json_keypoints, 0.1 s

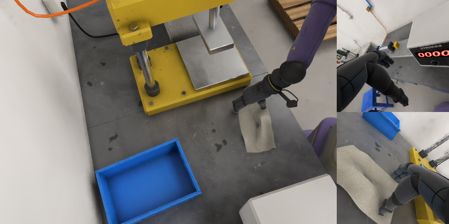R 146 -465 15, 0 0 -100, 53 -85 0, 78, tips 16 -7 105, 26 87 107, 7 87 107. L 348 -41 250, 0 0 -100, -100 0 0, 83, tips 17 11 104, 26 -92 107, 7 -92 107. Camera 618 -421 868, -35 -30 -89, -48 87 -11
{"right": {"points": [146.9, -464.9, 135.1, 120.1, -423.5, 15.2, 172.5, -506.3, 14.9], "thumb": [16.0, -6.7, 105.5], "index": [26.3, 86.9, 106.9], "middle": [7.2, 86.9, 106.9]}, "left": {"points": [348.0, -41.3, 369.9, 296.4, -41.1, 250.0, 399.0, -41.0, 249.8], "thumb": [16.8, 10.8, 104.2], "index": [26.3, -91.8, 106.5], "middle": [7.2, -91.8, 106.5]}}

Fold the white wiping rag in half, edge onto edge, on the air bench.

{"right": {"points": [146.8, -466.8, 133.9, 122.5, -429.7, 13.8, 170.3, -505.4, 14.1], "thumb": [17.0, -2.4, 105.5], "index": [26.3, 81.8, 106.4], "middle": [7.2, 83.7, 106.9]}, "left": {"points": [347.8, -41.3, 370.0, 296.3, -41.2, 250.1, 398.9, -41.0, 249.9]}}
